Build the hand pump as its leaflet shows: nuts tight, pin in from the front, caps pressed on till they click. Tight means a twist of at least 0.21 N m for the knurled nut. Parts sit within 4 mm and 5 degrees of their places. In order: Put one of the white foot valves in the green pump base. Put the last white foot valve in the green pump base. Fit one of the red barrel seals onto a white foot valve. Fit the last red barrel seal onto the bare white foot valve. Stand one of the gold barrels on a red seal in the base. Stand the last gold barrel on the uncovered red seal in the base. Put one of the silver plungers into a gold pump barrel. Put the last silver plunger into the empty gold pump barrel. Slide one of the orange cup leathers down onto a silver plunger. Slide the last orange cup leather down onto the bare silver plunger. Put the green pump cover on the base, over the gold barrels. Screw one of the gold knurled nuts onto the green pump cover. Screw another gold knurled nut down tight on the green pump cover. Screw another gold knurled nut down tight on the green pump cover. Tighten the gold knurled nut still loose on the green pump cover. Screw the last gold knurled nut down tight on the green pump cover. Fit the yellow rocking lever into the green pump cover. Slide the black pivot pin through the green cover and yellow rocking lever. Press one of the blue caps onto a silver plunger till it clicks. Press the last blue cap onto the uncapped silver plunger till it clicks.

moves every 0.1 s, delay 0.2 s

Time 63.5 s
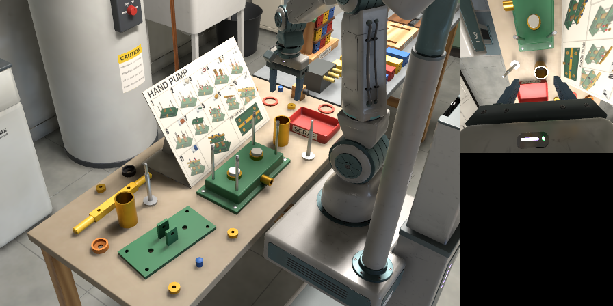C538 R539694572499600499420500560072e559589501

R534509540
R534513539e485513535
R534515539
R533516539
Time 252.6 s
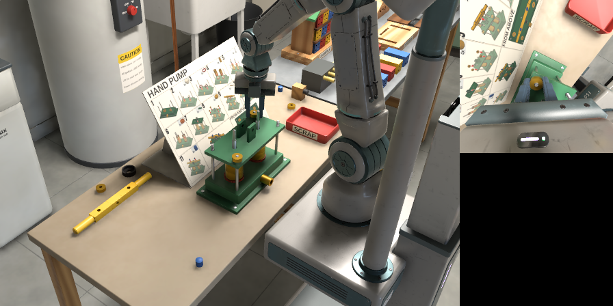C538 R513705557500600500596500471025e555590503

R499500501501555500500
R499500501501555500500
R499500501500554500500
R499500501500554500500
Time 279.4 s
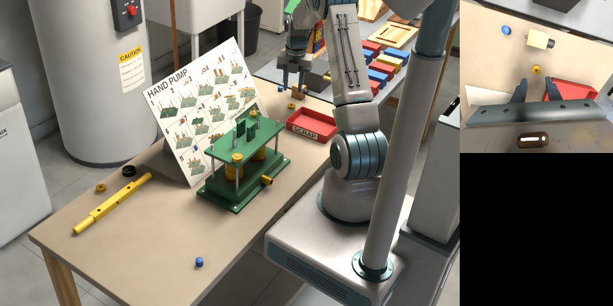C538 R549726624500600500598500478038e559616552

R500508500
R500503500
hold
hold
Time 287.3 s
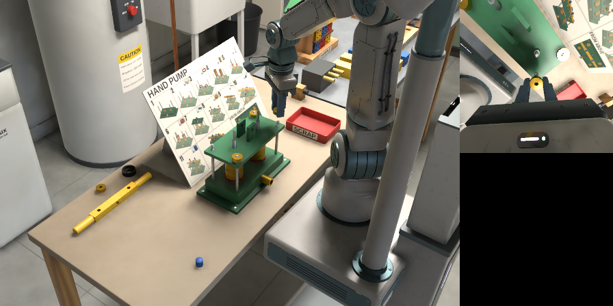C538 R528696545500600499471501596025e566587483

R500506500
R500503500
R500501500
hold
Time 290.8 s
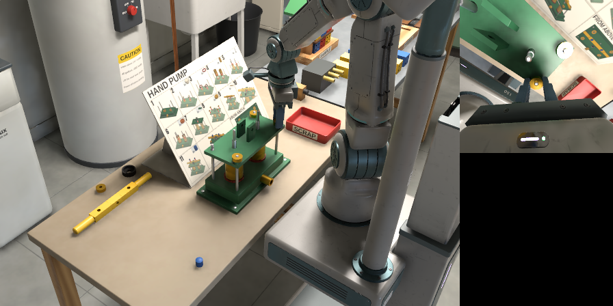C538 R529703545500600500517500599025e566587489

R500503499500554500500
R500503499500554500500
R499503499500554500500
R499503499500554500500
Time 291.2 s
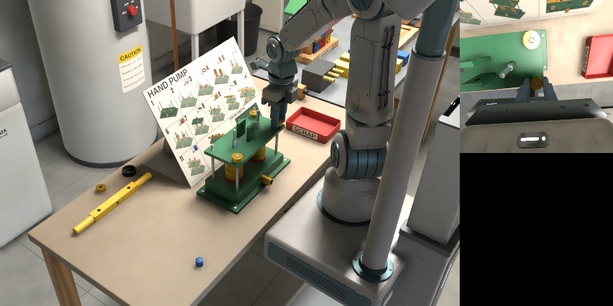C538 R529703545500600500580500560025e566587489

R499503499500554500500
R499503499500554500500
R499503499500554500500
R499503499500553500500
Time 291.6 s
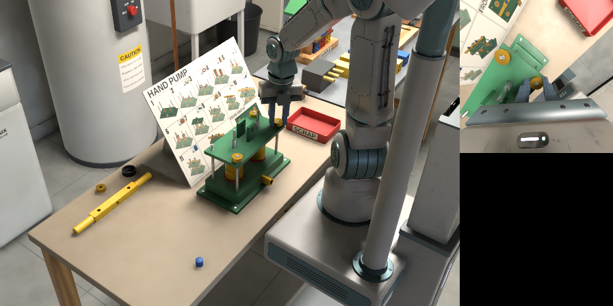C538 R529703545500600500600500497025e566587489

R500503499500553500500
R500503499500554500500
R500503499500554500500
R500504499500554500500
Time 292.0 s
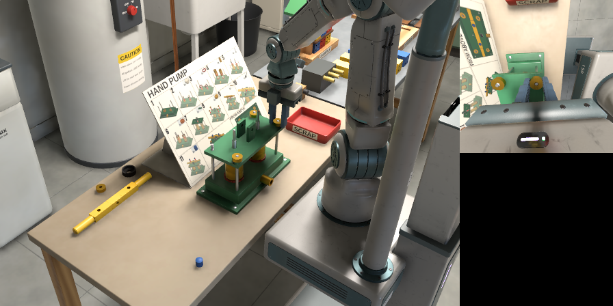C538 R529704545500600500570500429025e566587489

R499504499500554500500
R499504499500554500500
R500504499500554500500
R500504499500554500500
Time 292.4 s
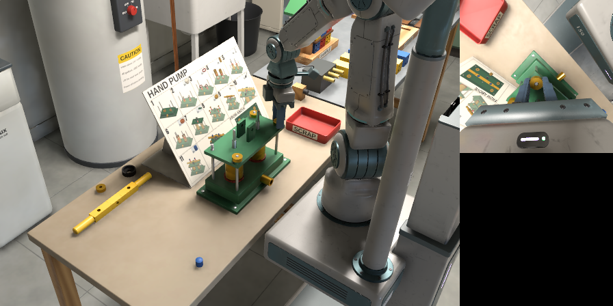C538 R529704545500600500492500400025e566587489

R500504499500550500500
R500504499500532500500
R500503499500513500500
hold
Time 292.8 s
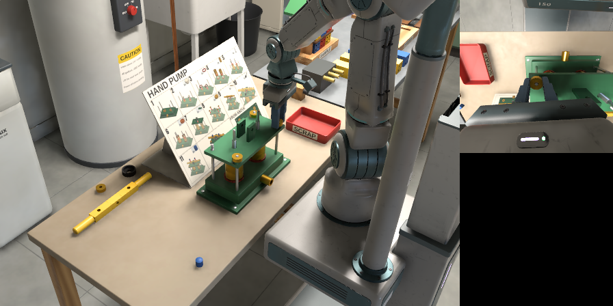C538 R529704544500600500434500425025e566587489

R500503499500501500500
hold
R500504499500500500514
R500504499500500500507
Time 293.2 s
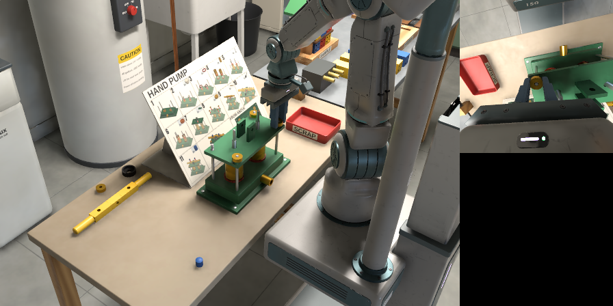C538 R529704544500600500432500427025e566587489

R500502500
hold
hold
R500500500500500500504
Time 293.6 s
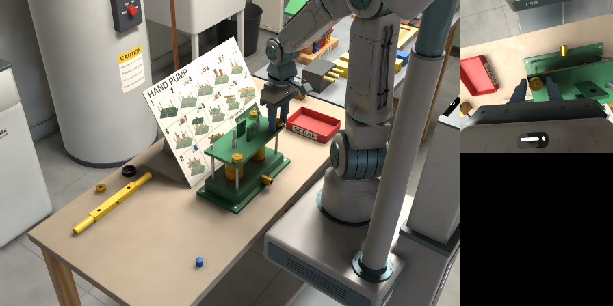C538 R529704544500600500432500427039e566588489

hold
hold
R500500500500496500500
R500500501500477500500
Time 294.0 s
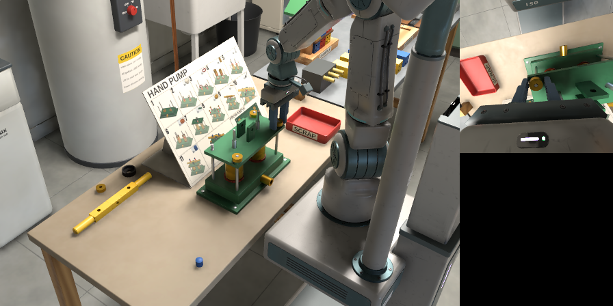C538 R529704544500600500432500427033e566587489

R500500501500457500500
R500500500500446500503
R500500500500443500500
R500500500500442500496
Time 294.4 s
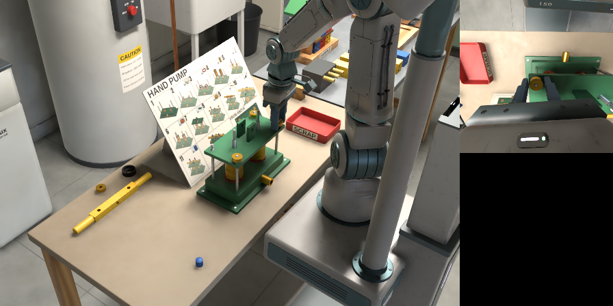C538 R529704544500600500466500406034e566587490

R500500500500442500500
R500500500500443500500
R500500500500443500500
R499500500500443500500
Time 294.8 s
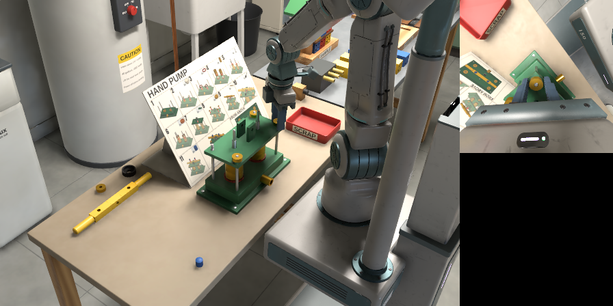C538 R529704544500600500555500417032e566587489

R499499500500442500500
R500499500500442500500
R501500500500443500500
R501501500500443500500
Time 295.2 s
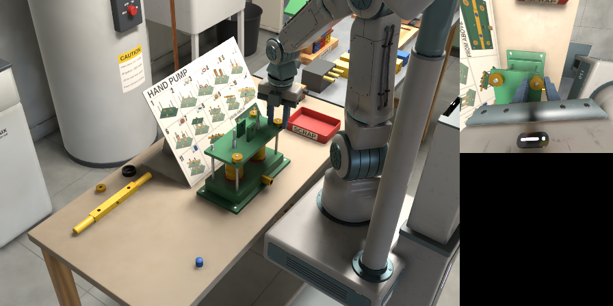C538 R529704545500600500597500474032e566587489

R500500500500443500500
R500500500500443500500
R500500500500443500500
R500500500500443500500
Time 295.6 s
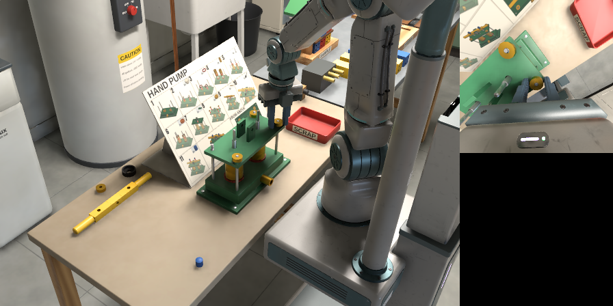C538 R529704545499600500579500561032e566587489

R500500500500442500500
R500500500500442500500
R500500500500443500500
R500500500500443500500
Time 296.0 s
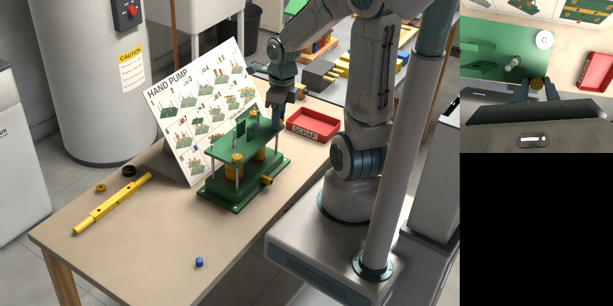C538 R529704544499600500508500600032e566587490

R501500500500443500500
R501500500500443500500
R500500500501443500500
R500500500501443500500
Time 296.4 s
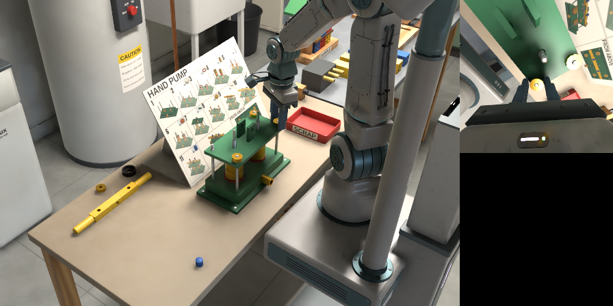C538 R529704544500600499441500581032e566587490

R500500500500442500500
R500500500500442500500
R500500500500447500500
R500500500500466500500
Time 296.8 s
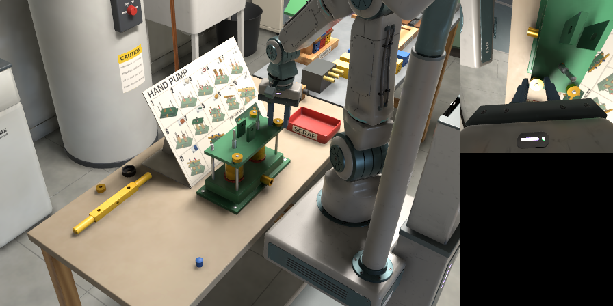C538 R529704544500600500400500501032e566587490

R500500500500486500500
hold
R500500500500500500494
hold
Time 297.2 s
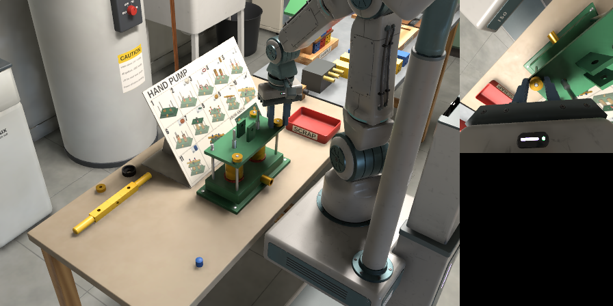C538 R529704544500600500405500470032e566587490

R500500500500501500494
hold
R500500500500500500494
hold
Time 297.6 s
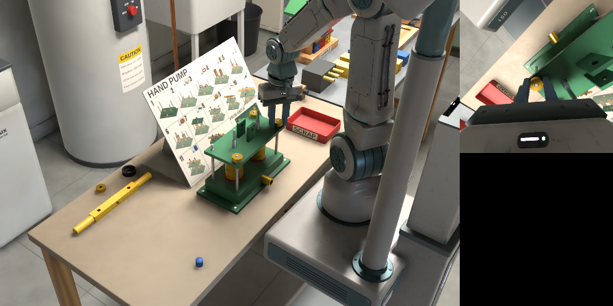C538 R529704544500600500404500471027e566587490

hold
R500499500500523500500
R500499500500546500500
R500499500500557500500
R500500500500557500500
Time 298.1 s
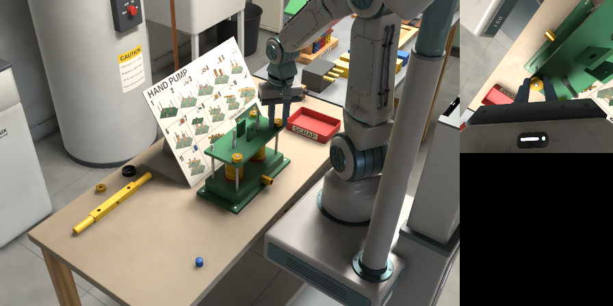C538 R529704544500600500401500512027e566587490

R501500500500557500500
R501500500500557500500
R501500500500557500500
R501500500500558500500
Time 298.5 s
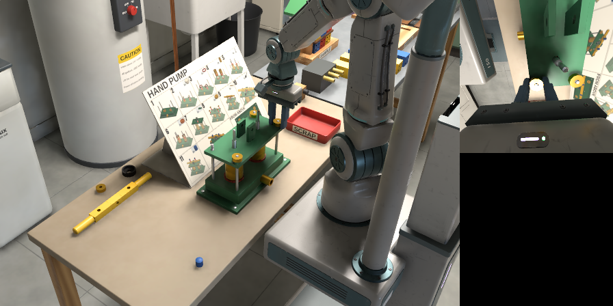C538 R529704544500600500441500581027e566587490

R501500500500558500500
R501500499500557500500
R501500499500557500500
R501499499500557500500
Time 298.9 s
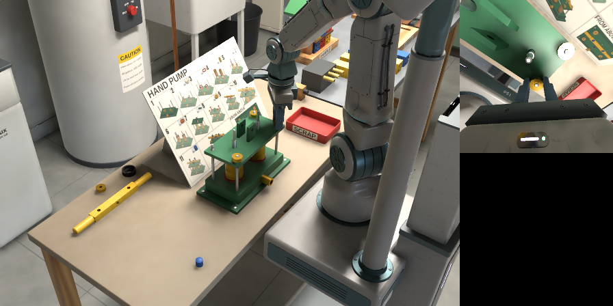C538 R529705545500600500509500600027e566587490

R501499499500557500500
R501499499500558500500
R501499499500558500500
R500499499500557500500
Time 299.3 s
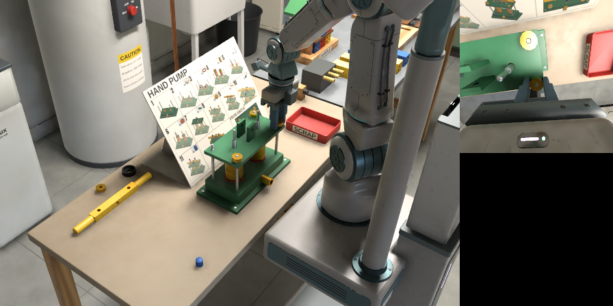C538 R529705545500600500579500561027e566587490

R500499499500557500500
R500500499500557500500
R500500499500557500500
R500500498500557500500
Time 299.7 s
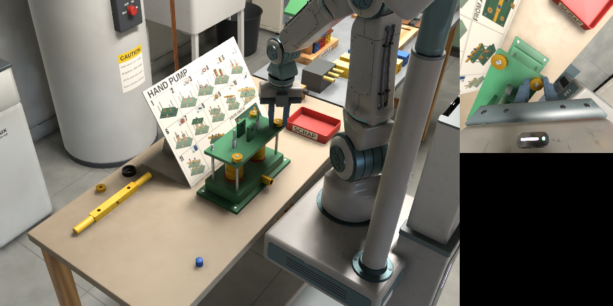C538 R529705545500600501597500474027e566587490

R500500498500557500500
R500500499500557500500
R500500499500558500500
R500500499500558500500
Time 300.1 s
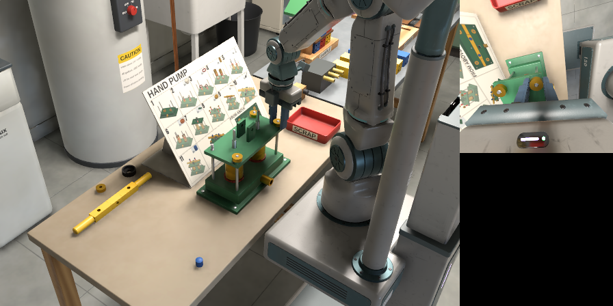C538 R530705545500600501556500417027e566587490

R500500499500557500500
R500500499500557500500
R500500499500558500500
R500500499500554500500
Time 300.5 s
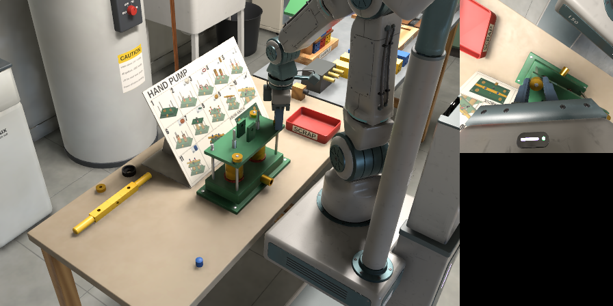C538 R530705545501600500477500403027e566587490

R500500499500534500500
R500500500500514500500
hold
hold
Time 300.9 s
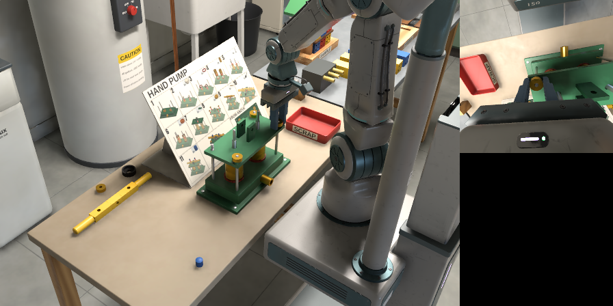C538 R529705544501600500432500427027e566587490

R500500500500499500514
R500500500500499500505
hold
hold
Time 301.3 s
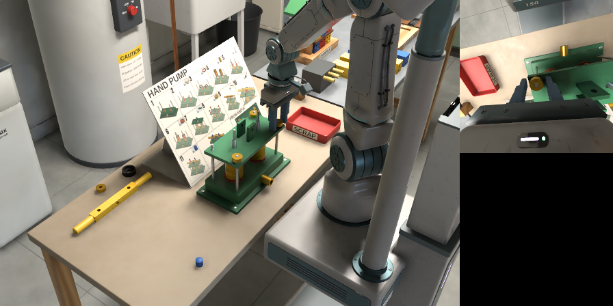C538 R529705544501600500432500427035e566587490

R500500500500497500500
R500500500500478500500
R500500500500456500500
R500499500500445500500
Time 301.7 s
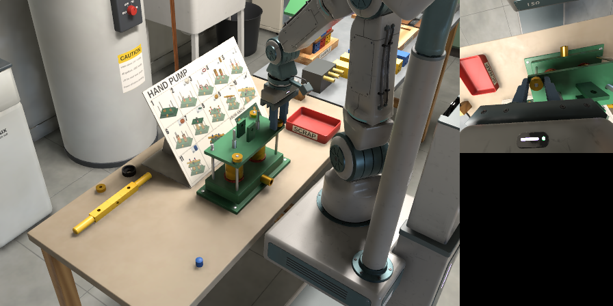C538 R529705544501600500441500419032e566587490

R500499500500443500500
R500500500500443500500
R500500500500442500500
R500500500499443500500
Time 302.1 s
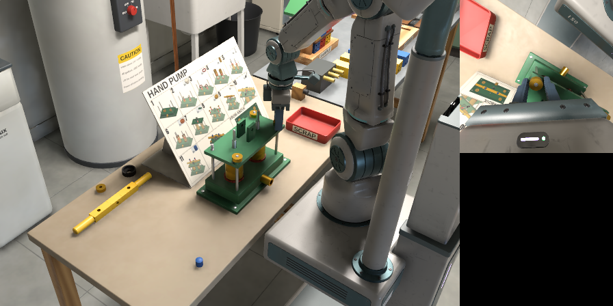C538 R530705544501600501527500404032e566587490

R500499500499443500500
R500500501500443500500
R500500500500442500500
R500500500500442500500
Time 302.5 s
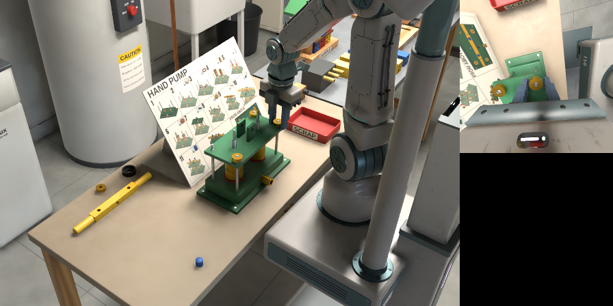C538 R529704545500600500584500446032e567587490

R499500500500443500500
R499500500500443500500
R500500500500443500500
R500500500500443500500
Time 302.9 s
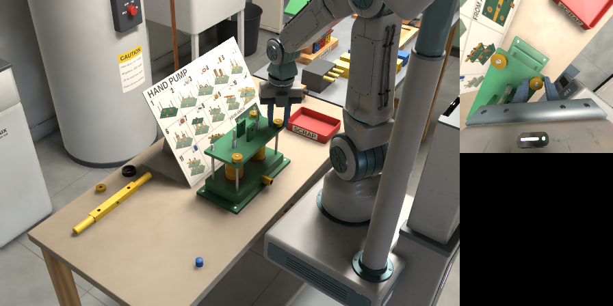C538 R529705545500600500594500535032e567587490

R500500500500442500500
R500500500500442500500
R500500500500443500500
R500500500500443500500
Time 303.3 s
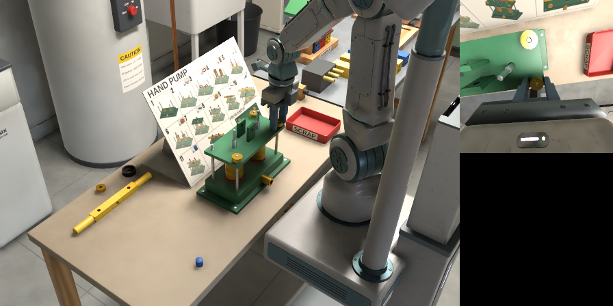C538 R529705545499600500547500588032e567587490

R500500500500443500500
R500500500500443500500
R501500500500443500500
R501500500500442500500
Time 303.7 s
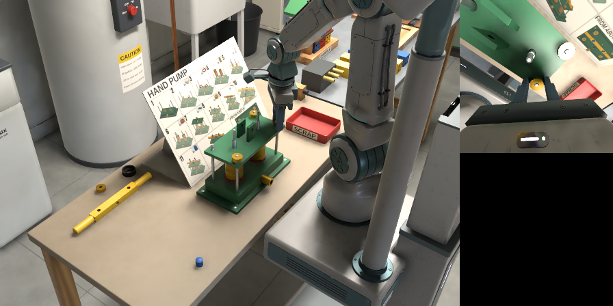C538 R529705544499600500468500595032e567587490

R501500500500442500500
R500500500501443500500
R500500500501443500500
R500500500500443500500
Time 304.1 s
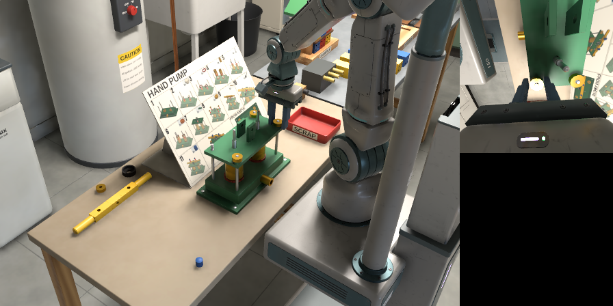C538 R529705544500600500409500541032e567587490

R500500500500447500500
R500500500500466500500
R500500500500486500500
hold
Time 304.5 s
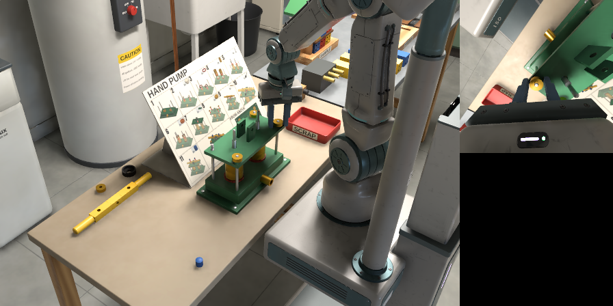C538 R529705544500600500404500471032e567587490

R500500500500500500494
hold
hold
R500500500500500500494
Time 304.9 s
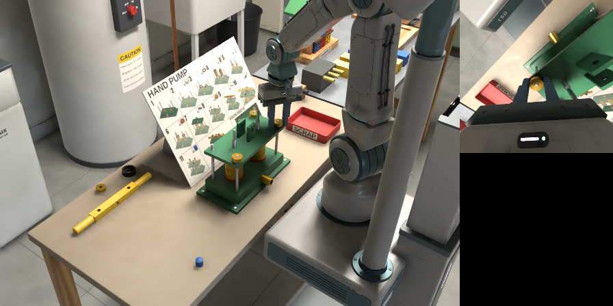C538 R529705544500600500404500471027e567587490

hold
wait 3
R500500500500523500500
R500500500500546500500
R500500500500557500500
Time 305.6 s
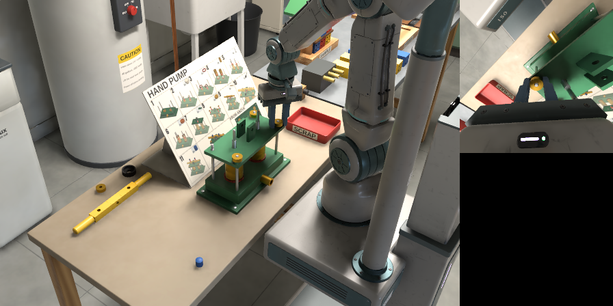C538 R529705544500600500404500473027e567587490

R500500500500557500500
R500500500500557500500
R500500500500557500500
R500500500500558500500
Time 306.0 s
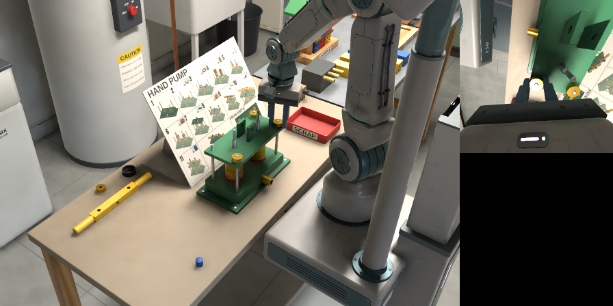C538 R529705544500600500419500559027e567587490

R500500500500558500500
R500500500500557500500
R500500500500557500500
R500500500500557500500
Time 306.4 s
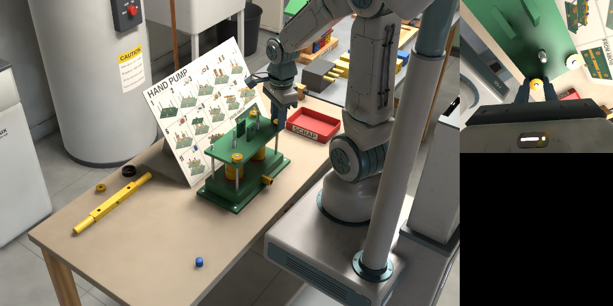C538 R529705545500600500488500599027e567587490

R500500499500557500500
R500500499500558500500
R500500499500558500500
R500500499500557500500
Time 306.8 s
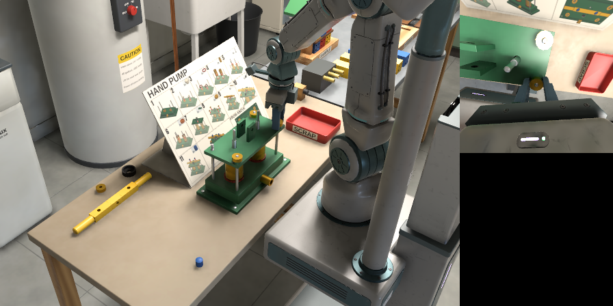C538 R529705545500600500565500576027e567587490

R500500499500557500500
R500500499500557500500
R500500499500557500500
R500500499500557500500
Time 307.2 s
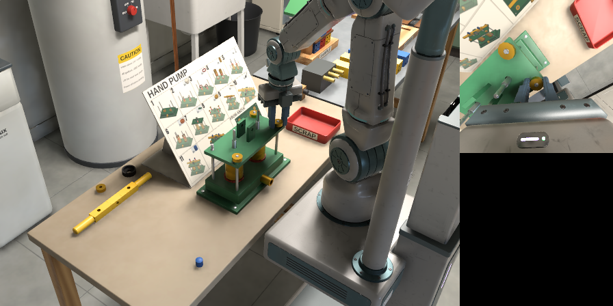C538 R529705545500600500600500505027e567587490

R500500499500558500500
R500500499500558500500
R500500499500557500500
R500500499500557500500
